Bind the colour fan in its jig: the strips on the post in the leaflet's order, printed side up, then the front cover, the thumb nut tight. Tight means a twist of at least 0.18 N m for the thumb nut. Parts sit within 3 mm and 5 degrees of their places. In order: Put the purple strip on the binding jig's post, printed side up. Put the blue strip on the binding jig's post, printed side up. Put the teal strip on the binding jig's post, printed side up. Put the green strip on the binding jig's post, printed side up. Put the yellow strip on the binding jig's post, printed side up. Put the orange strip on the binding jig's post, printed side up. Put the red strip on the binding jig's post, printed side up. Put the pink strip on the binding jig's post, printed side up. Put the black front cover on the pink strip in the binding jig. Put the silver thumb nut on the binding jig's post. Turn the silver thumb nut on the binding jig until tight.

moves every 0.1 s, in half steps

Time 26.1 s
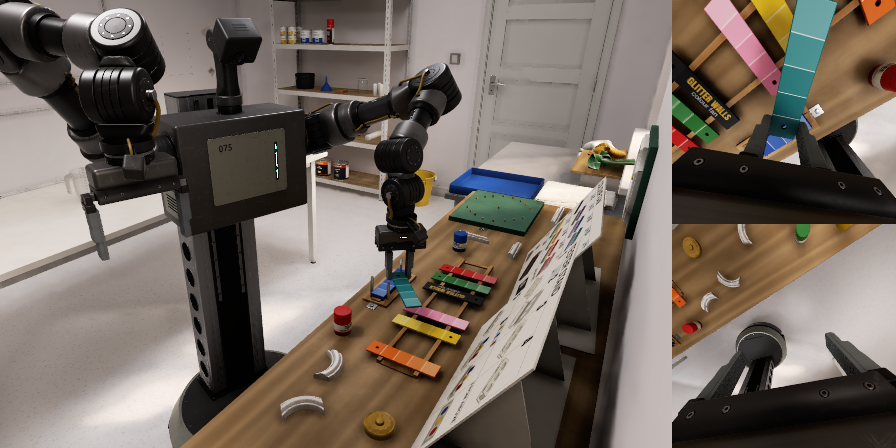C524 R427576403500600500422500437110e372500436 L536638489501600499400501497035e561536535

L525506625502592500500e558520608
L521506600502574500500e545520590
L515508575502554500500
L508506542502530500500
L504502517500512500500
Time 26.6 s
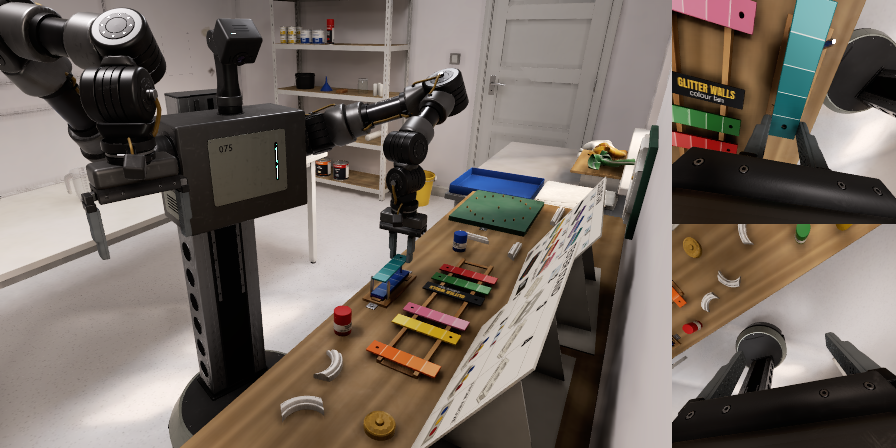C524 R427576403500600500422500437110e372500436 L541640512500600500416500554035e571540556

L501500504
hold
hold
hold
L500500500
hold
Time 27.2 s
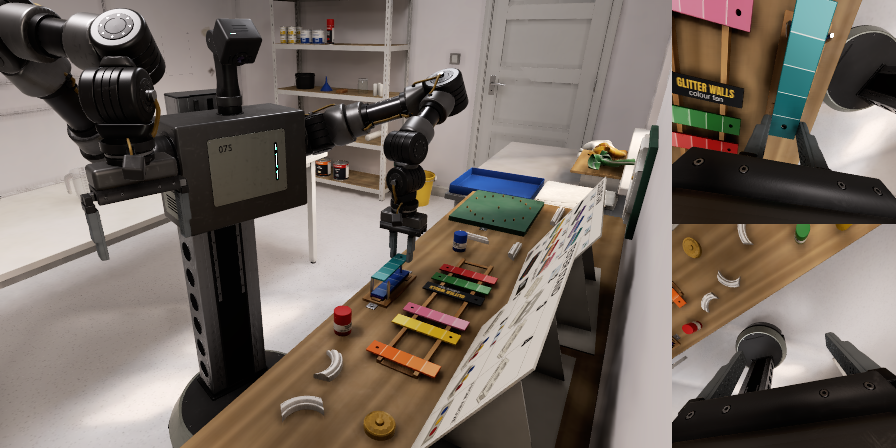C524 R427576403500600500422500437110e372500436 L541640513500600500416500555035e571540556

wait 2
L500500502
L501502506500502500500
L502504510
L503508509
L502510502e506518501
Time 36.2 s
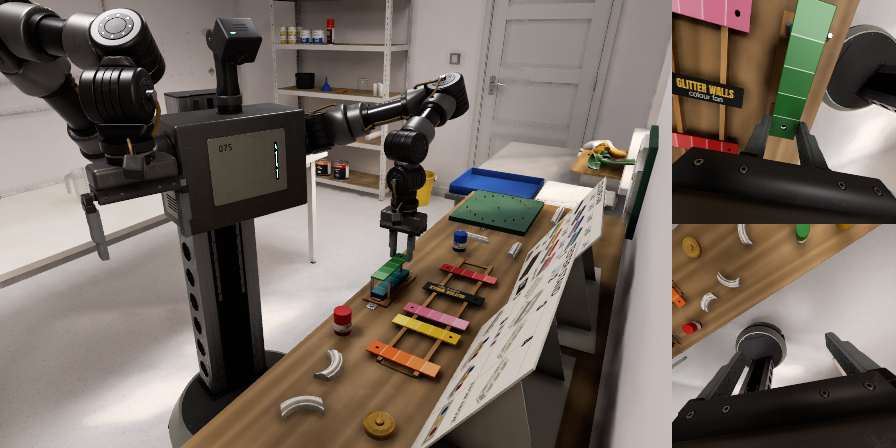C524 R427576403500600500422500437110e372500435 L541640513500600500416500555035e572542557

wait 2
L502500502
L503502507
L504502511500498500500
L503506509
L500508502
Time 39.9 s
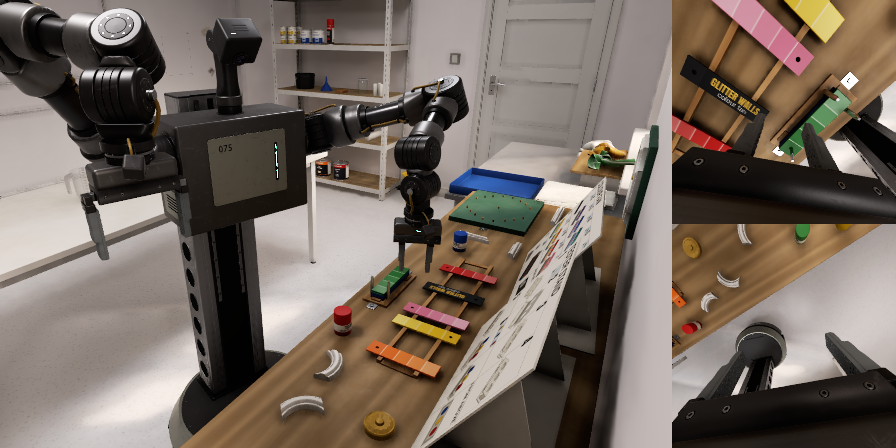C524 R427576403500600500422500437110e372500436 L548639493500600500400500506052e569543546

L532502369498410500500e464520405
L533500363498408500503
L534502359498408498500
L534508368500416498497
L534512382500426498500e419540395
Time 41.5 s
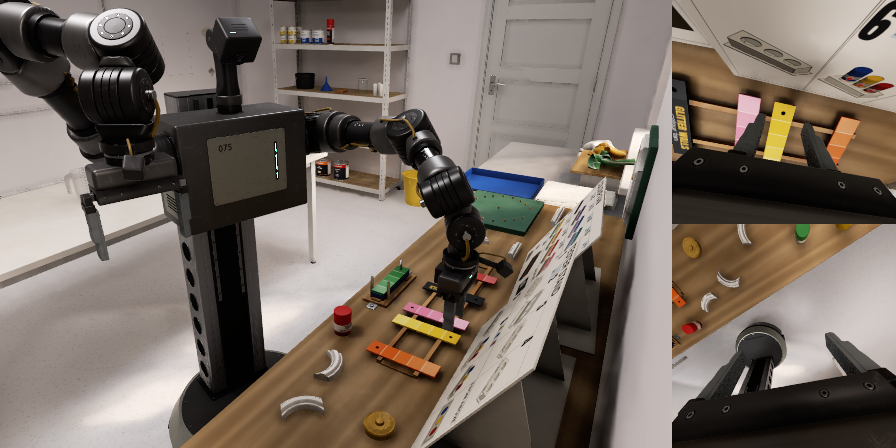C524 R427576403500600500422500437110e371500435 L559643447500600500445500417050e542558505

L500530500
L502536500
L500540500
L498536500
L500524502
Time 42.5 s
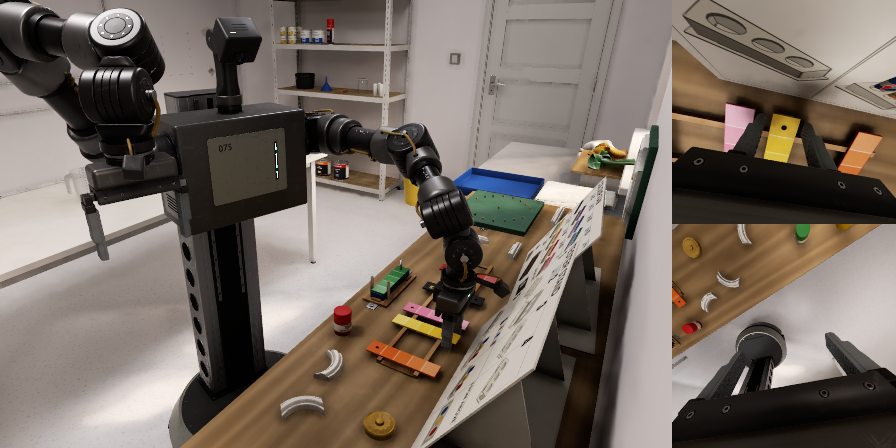C524 R427576403500600500422500437110e372500435 L560654447500600500445500417050e542566504

hold
hold
hold
hold
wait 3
L502476500
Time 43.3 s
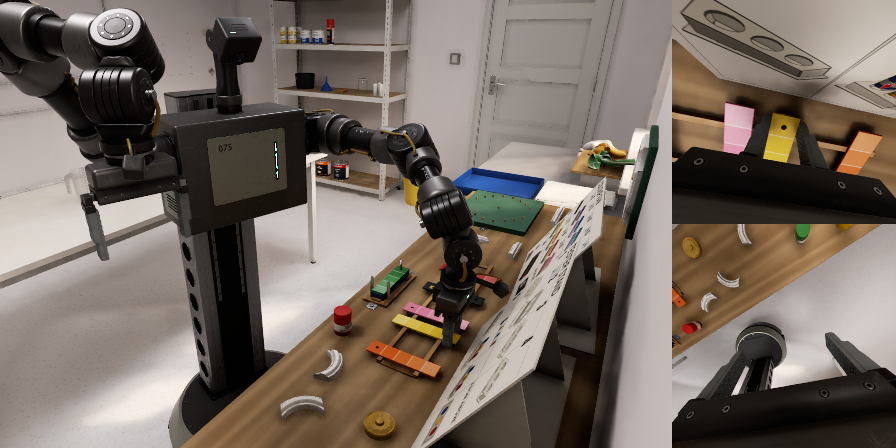C524 R427576403500600500422500437110e372500435 L559654447500600500445500417035e542566504

L502452500
L499432504500498500500
L494428515500490500500
L489444545500470502500
L482472578500450502500e572460582
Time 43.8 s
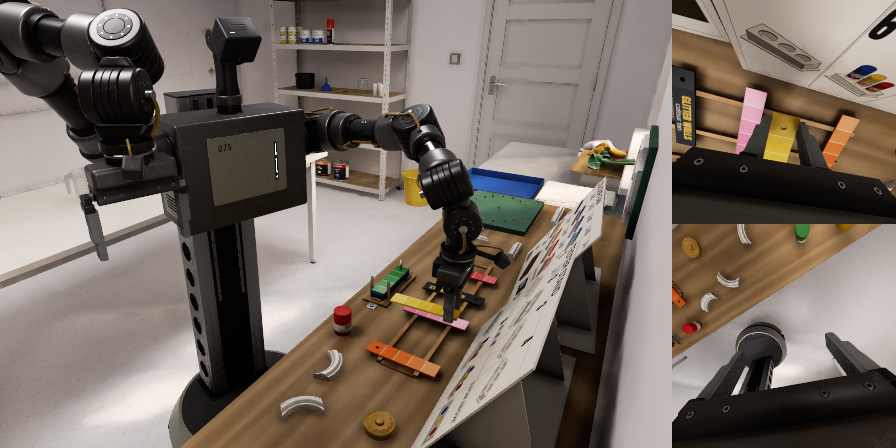C524 R426576402500600500422500437110e372500435 L558640451501600500453500412035e548555510

L475490610500430502500e583466604
L468496629500416502500e578470611
L465498638500410502500e566472611
L462502642502408502500e556484610
L464502642504408503500e545484604
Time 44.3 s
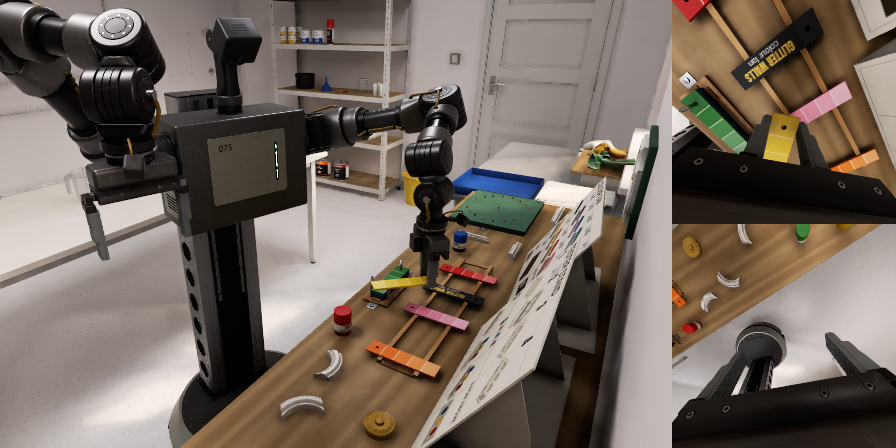C524 R427576403500600500422500437110e372500436 L551638484501600499525499403035e567547539

L467502639502410502500e536484598
L466504630502418502500e529494591
L467506610502430502500e521506576
L478506578502448502500e513506550
L487508545504468503500
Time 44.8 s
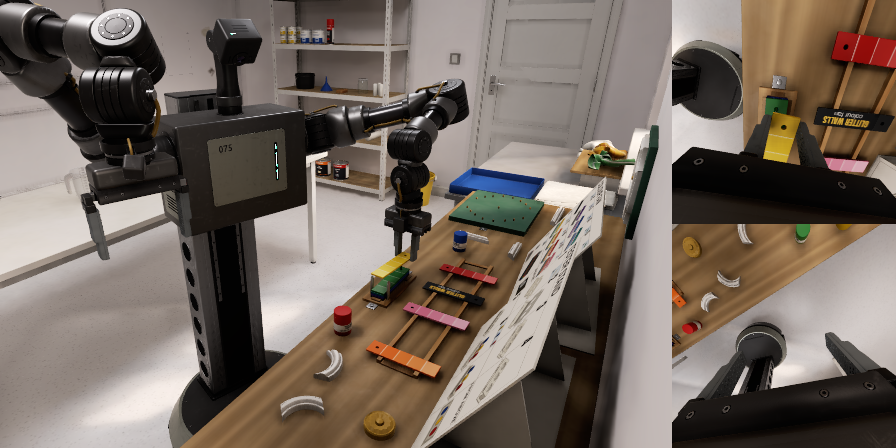C524 R427576403500600500422500437110e372500436 L543639513501600499579499439035e574546560

L493508521504484503500
L495506507502494500500
hold
hold
hold
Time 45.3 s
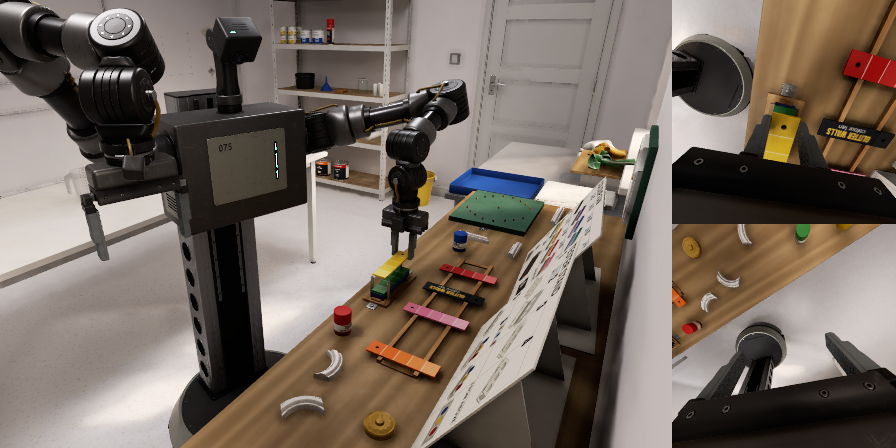C524 R427576403500600500422500437110e371500435 L542640516500600500584500445035e575547561

hold
hold
L498500498
L497502493
L495504491
L497506493
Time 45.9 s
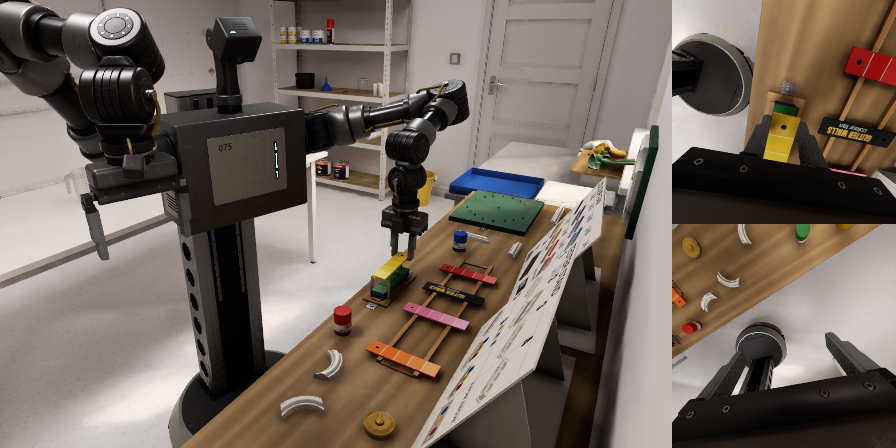C524 R427576403500600500422500437110e371500435 L542640515500600500584500445035e574547560

L498510498
L500512500
L500512500
L500510500
L502510500
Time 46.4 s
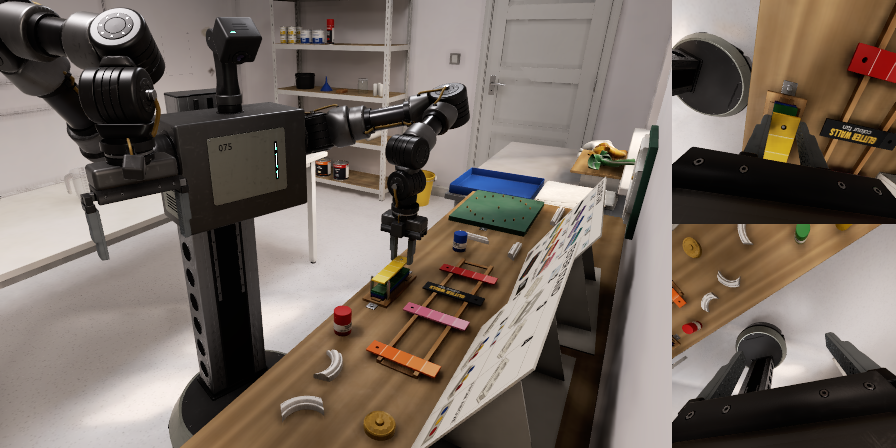C524 R427576403500600500422500437110e371500435 L542643515500600500584500445035e575549559

L502510500
L500512500
L500512500
L500512500
L498510500
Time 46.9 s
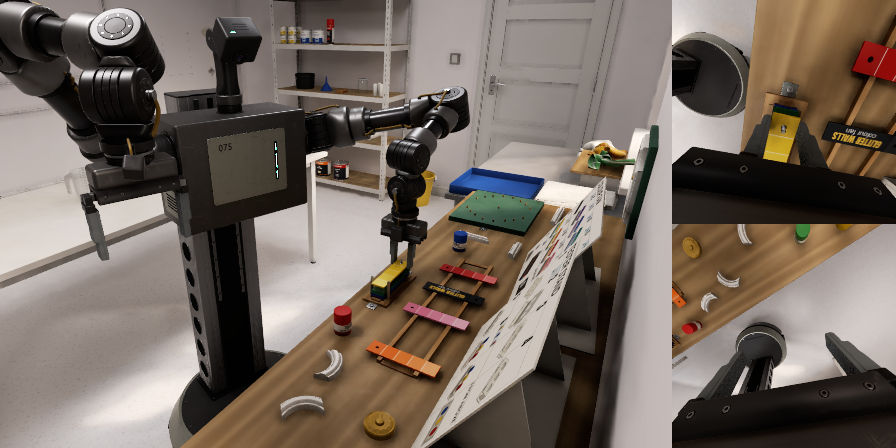C524 R427576403500600500422500437110e371500435 L542646515500600500584500445035e575551558

L498510502
L500510502
L500510502500500500514
L500506500500500500513
hold
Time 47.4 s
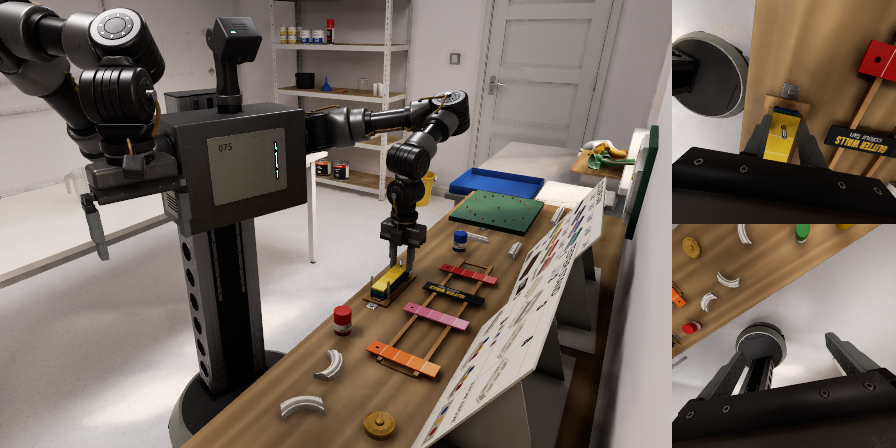C524 R427576403500600500422500437110e371500435 L542649515500600500584500445035e575553557

hold
hold
hold
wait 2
L500486500
L500470500
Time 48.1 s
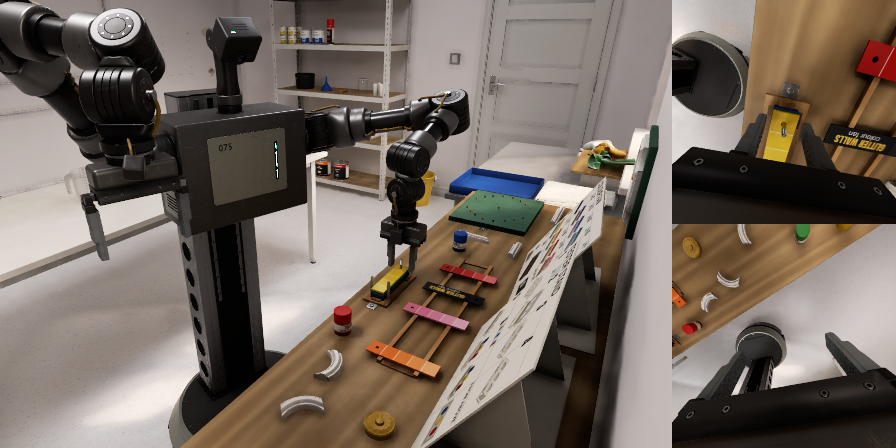C524 R427576403500600500422500437110e371500435 L542648515500600500584500445048e575552558

L500458498
L499456492500504500504
L492466472500516500500
L486482449500532500500e481478455
L479494414500552500500e472486421
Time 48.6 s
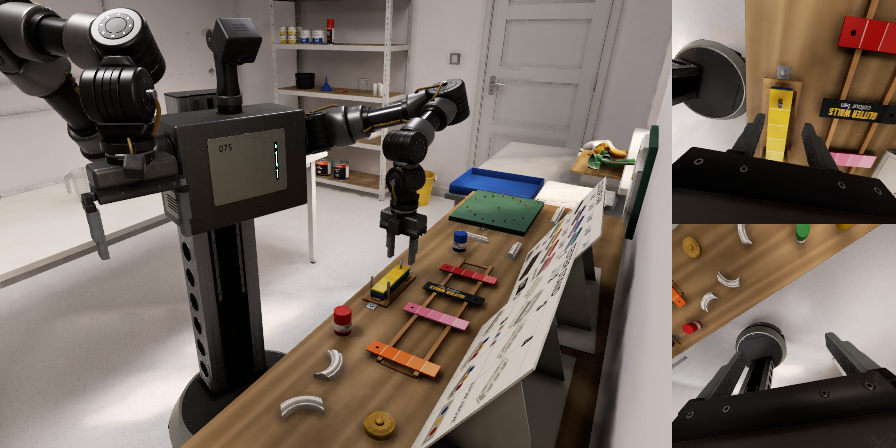C524 R427576403500600500422500437110e372500436 L540639507500600500574500432052e573546554

L471498384500568500500e459492395
L460500366500576500500e446494378
L456502364500580500500e436496379
L455502360500582500503e423498381
L459504360498580500500e416502388
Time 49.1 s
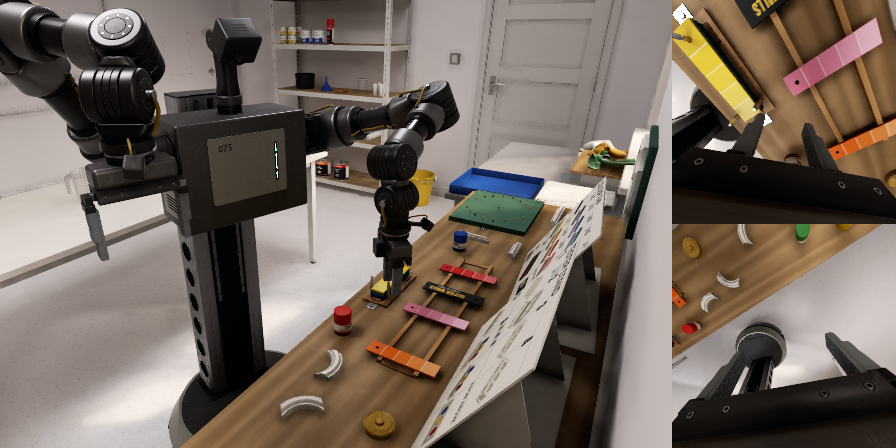C524 R427576403500600500422500437110e372500436 L529639472500600501512501401053e557544524

L463504361498580500500e407504395
L464502365498578500495e398504401
L469508384498570500500
L474512405498558500500
L483516437498540500500
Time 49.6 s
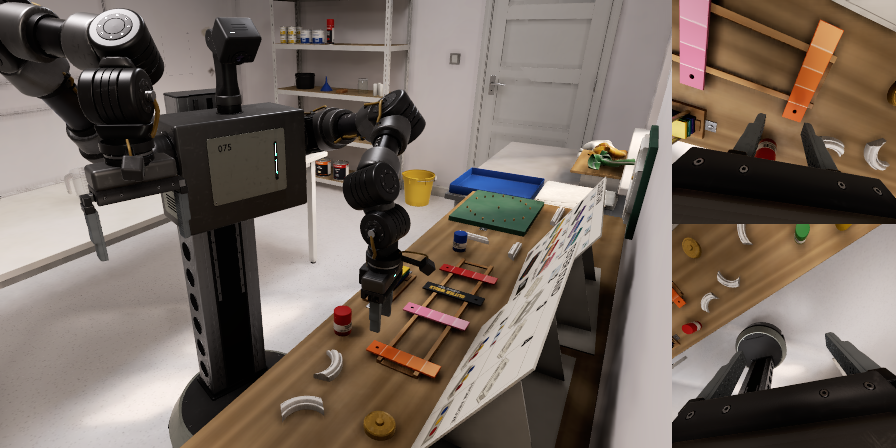C524 R426576402500600500422500437110e372500435 L520641442500600501452501412050e532547500

L492514462498524500500
L496510483498512500500
hold
L500502500
hold
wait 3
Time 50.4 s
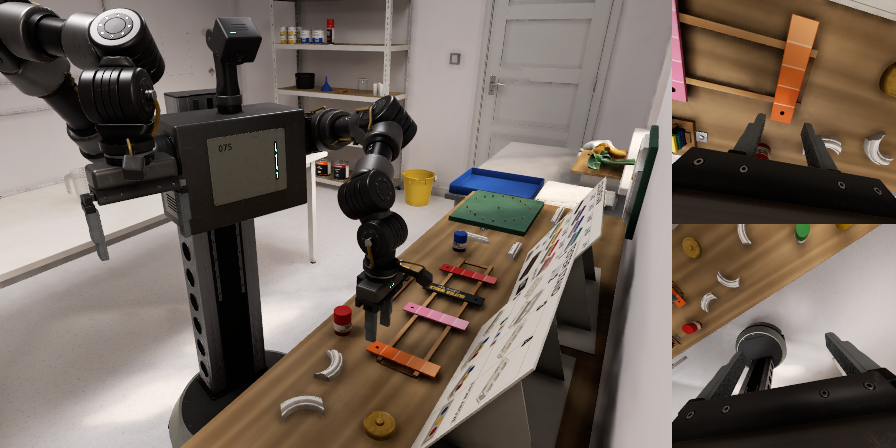C524 R427576403500600500422500437110e371500435 L519643438500600500445500417050e526549497

hold
L502508502
L501516504
L501528504
L500536502
L500540500
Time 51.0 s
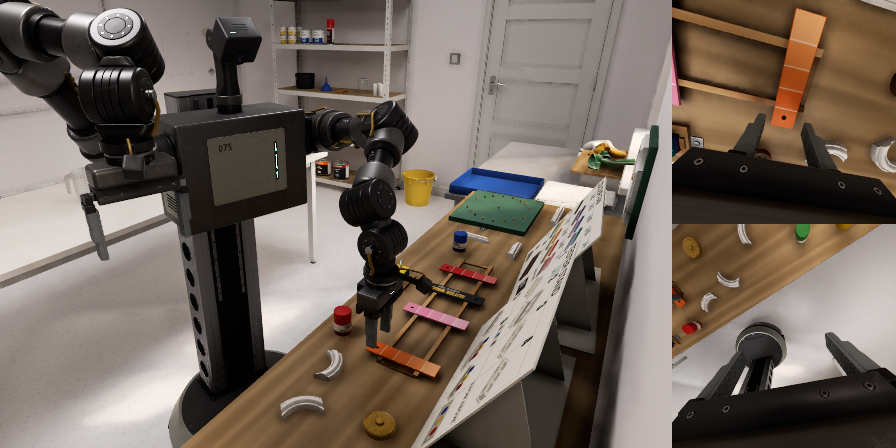C524 R427576403500600500422500437110e371500435 L519648439500600500445500416050e527553496

L502534498
L500524498
L498516502
hold
hold
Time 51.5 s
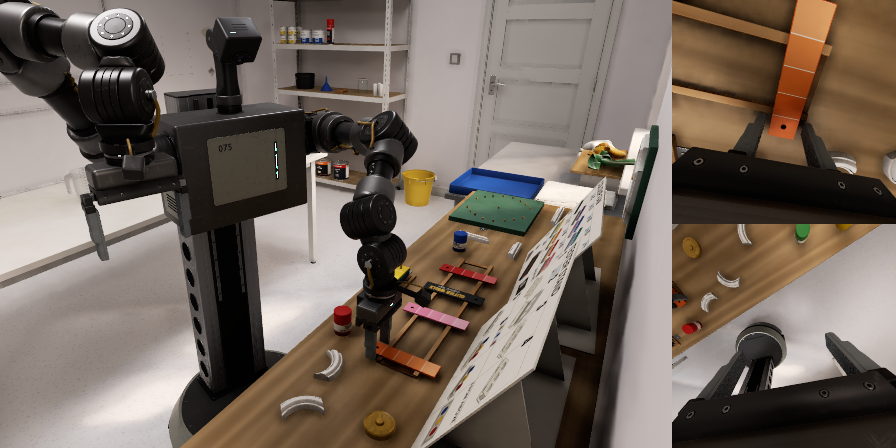C524 R427576403500600500422500437110e371500435 L519654439500600500445500416050e527557495

L500500500
L500500500500500500472
hold
L500500500
hold
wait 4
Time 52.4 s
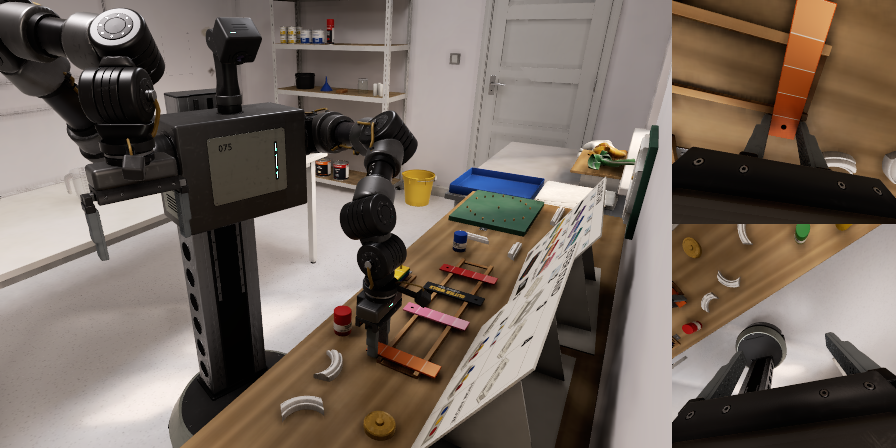C524 R427576403500600500422500437110e371500435 L519654439500600500445500416035e527557495

L500474502
L499450504
L501430506500502500500
L504430515500508500500
L508446540500524500500
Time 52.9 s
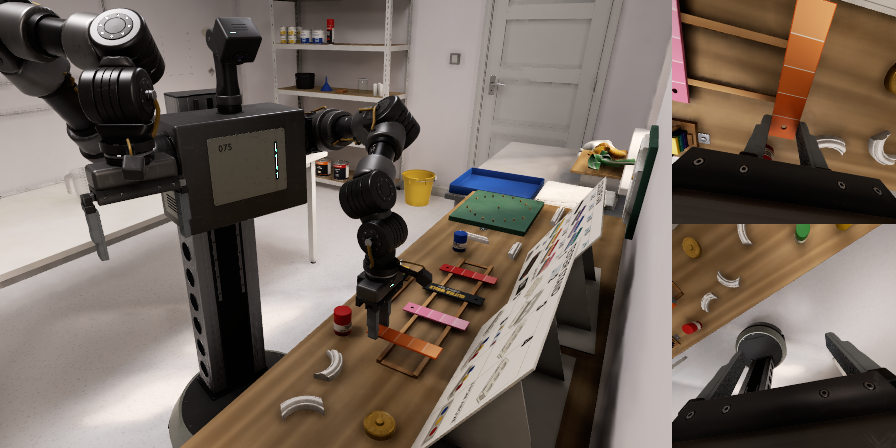C524 R427576403500600500422500437110e372500435 L520642440500600500443500418035e529548498

L515474571500544500500
L529490602500562500500
L540494623500576500500
L542494636502582500500
L540496636502584500500e576472599
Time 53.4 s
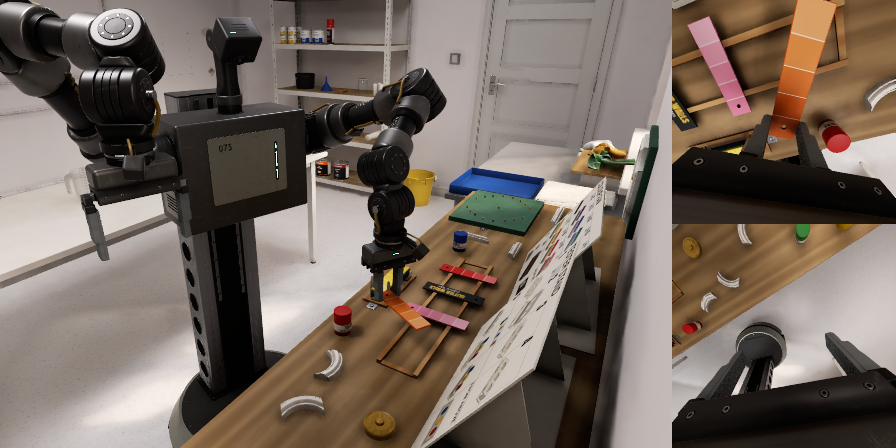C524 R427576403500600500422500437110e372500435 L528638467501600499408500462035e547536517

L536498633502584500500e574486600
L537502631502582500500e573502604
L539502631502580500500e568508610
L535504627502574500500e562520611
L528506605502560500500e550526597
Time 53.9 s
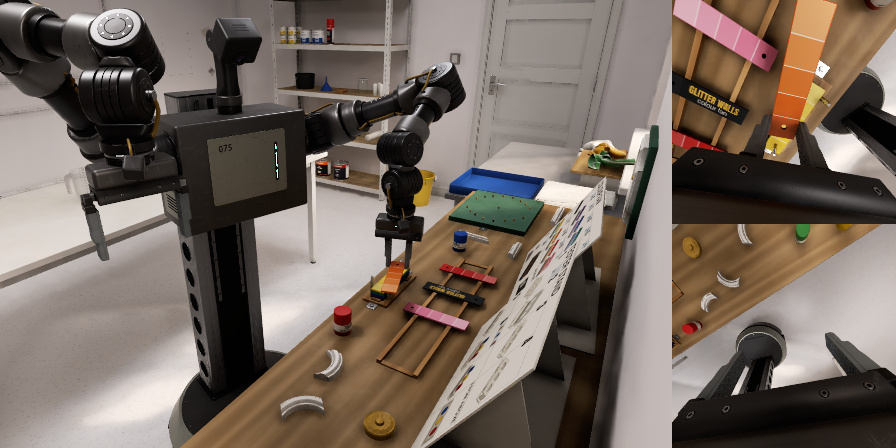C524 R427576403500600500422500437110e372500436 L537638501500600499406501534035e566536546

L518510578502544500500e534524570
L511510548502528500500
L507506521502514500500
L503504507
hold
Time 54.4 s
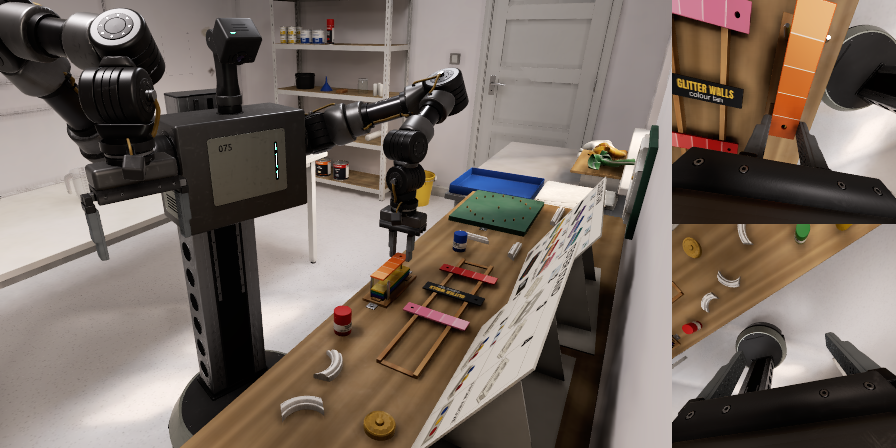C524 R427576403500600500422500437110e372500436 L540639513500600500417500555035e571540556

hold
hold
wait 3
L500500502
L503502509
L504502511
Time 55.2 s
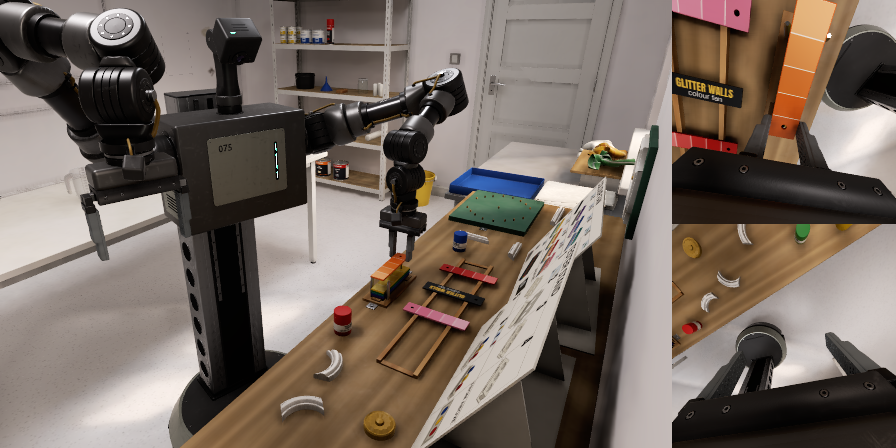C524 R427576403500600500422500437110e372500436 L541640513500600500416500555035e571540557

L503506507
L502508500
L502510498
L502510500
L502510500
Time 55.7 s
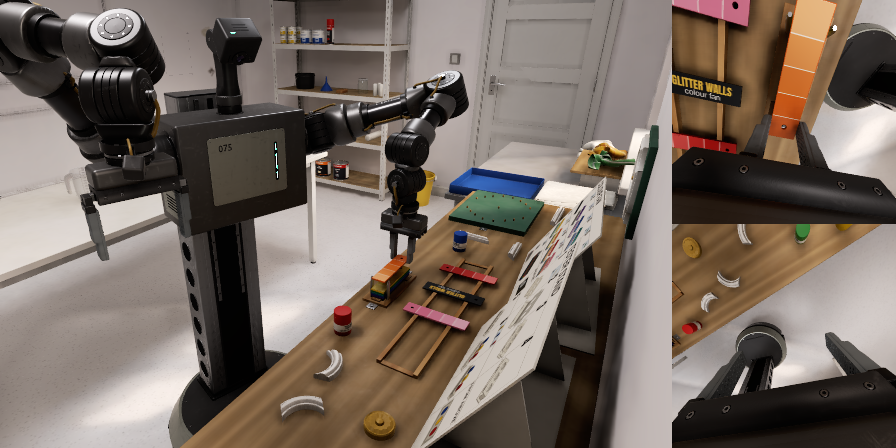C524 R427576403500600500422500437110e372500436 L541642514500600500416500555035e572541557

L500510500
L500512500
L500512502e504516499
L502512502e508522503
L502512500e508522503
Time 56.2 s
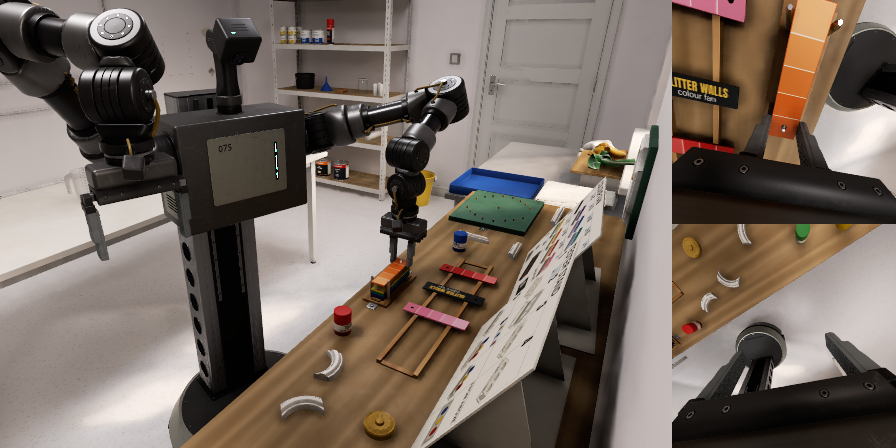C524 R427576403500600500422500437110e372500436 L541645514500600500416500555035e573545557

L502510500e504518501
L500510500
L500510498
L500510498500500500514
L500508498500500500513
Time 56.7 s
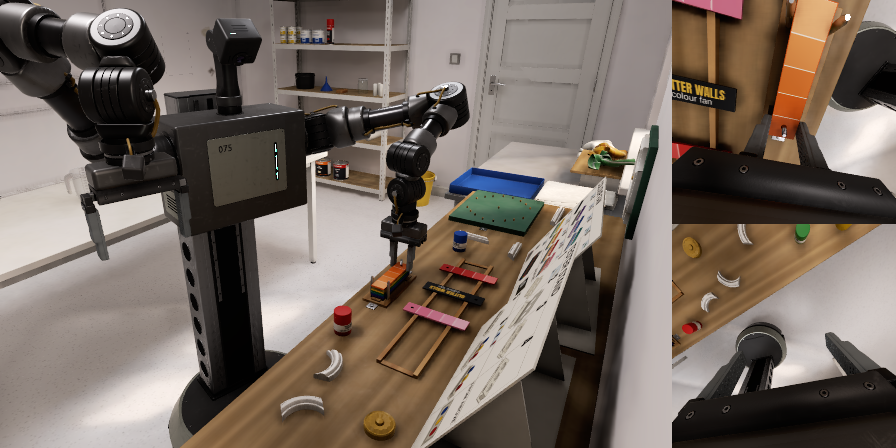C524 R427576403500600500422500437110e372500436 L542648514500600500417500555035e574548557

hold
L500500500
hold
hold
hold
L500486502
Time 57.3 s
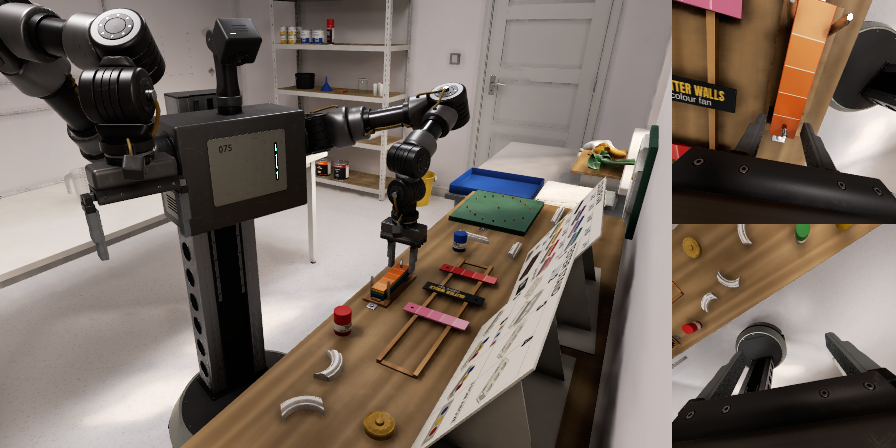C524 R427576403500600500422500437110e372500436 L542648514500600500416500555048e574549556

L500472502
L500460502
L502458502500494498504
L515470506500474500500
L533486511500450500500
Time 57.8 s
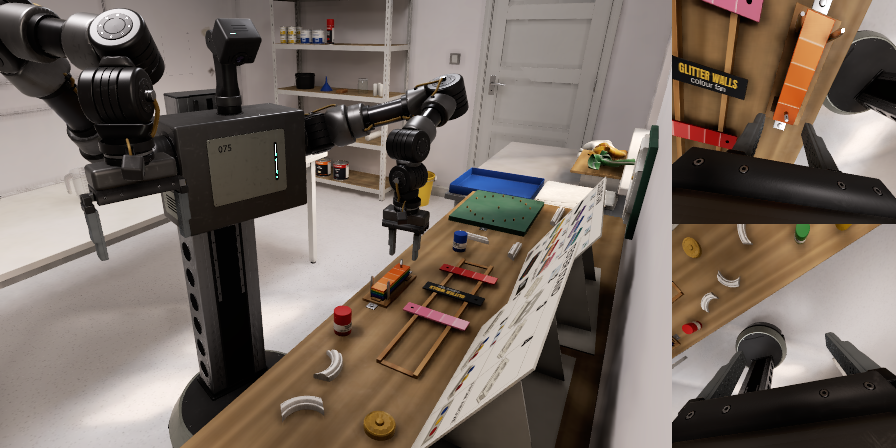C524 R426576403500600500422500437110e372500436 L544639515500600500410500544052e573543560

L556496515500426500500e509500546
L574498517500408500500e508504552
L580498520500398500500e510510554
L579500524500396500500e508514552
L575504526500398500503
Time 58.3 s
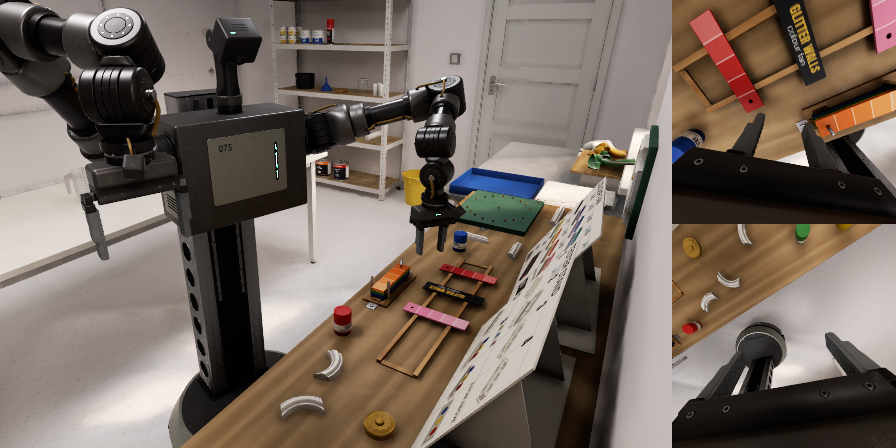C524 R427576403500600500422500437110e372500436 L563639520499600500408499460052e576545574

L569508525500404498500
L560512517500418498500
L547516511500438498495
L529514507500464500500
L512510502500484500500
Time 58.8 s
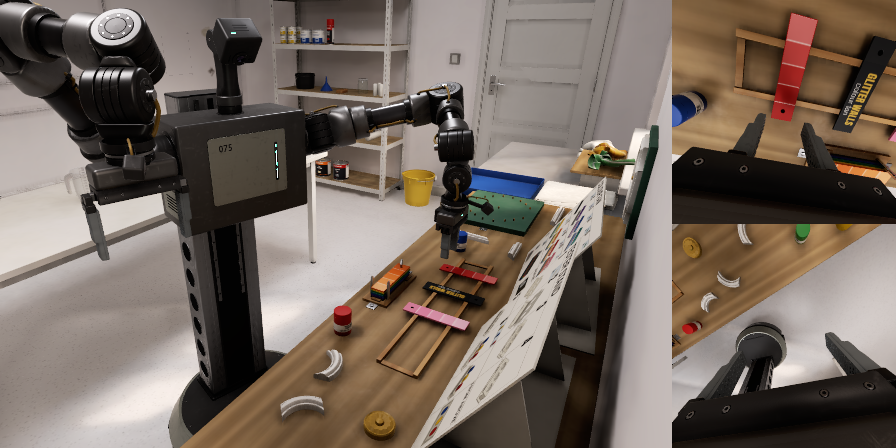C524 R427576403500600500422500437110e372500436 L575642524500600500443500418050e577550580

L502506500
hold
hold
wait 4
L502508502
L502520502
